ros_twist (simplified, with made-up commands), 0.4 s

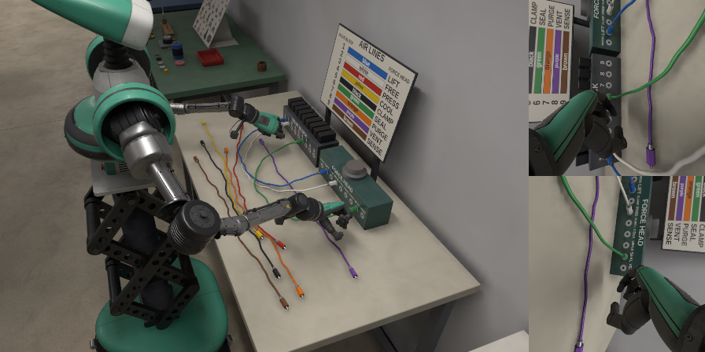R 552 -392 60, 50 -52 -69, 71 70 -1, 11, tips 17 28 106, 18 65 108, 6 44 74, -10 40 66, -21 39 59. L 551 191 57, 44 42 -79, -70 71 -2, 11, tips 17 -29 106, 18 -65 108, 7 -44 74, -10 -40 66, -21 -39 60. Base. Camera 6 -1169 982, 27 74 -61, 94 -35 0

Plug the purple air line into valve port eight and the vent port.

right_twist: {linear: {x: -0.031, y: -0.091, z: -0.016}, angular: {x: 0.05, y: 0.05, z: -0.70}}
right_gripper: {position: 0.011}
right_thumb: {thumb_x: 0.000, thumb_y: 0.000, thumb_z: 0.000}
right_index: {index_x: 0.000, index_y: 0.000, index_z: 0.000}
right_middle: {middle_x: 0.000, middle_y: 0.000, middle_z: 0.000}
right_ring: {ring_x: 0.000, ring_y: 0.000, ring_z: 0.000}
right_little: {little_x: 0.000, little_y: 0.000, little_z: 0.000}
left_twist: {linear: {x: -0.029, y: 0.051, z: -0.015}, angular: {x: -0.03, y: 0.02, z: 0.67}}
left_gripper: {position: 0.010}
left_thumb: {thumb_x: 0.000, thumb_y: 0.000, thumb_z: 0.000}
left_index: {index_x: 0.000, index_y: 0.000, index_z: 0.000}
left_middle: {middle_x: 0.000, middle_y: 0.000, middle_z: 0.000}
left_ring: {ring_x: 0.000, ring_y: 0.000, ring_z: 0.000}
left_little: {little_x: 0.000, little_y: 0.000, little_z: 0.000}
cmd_vel: {linear: {x: 0.000, y: 0.000}, angular: {z: 0.000}}
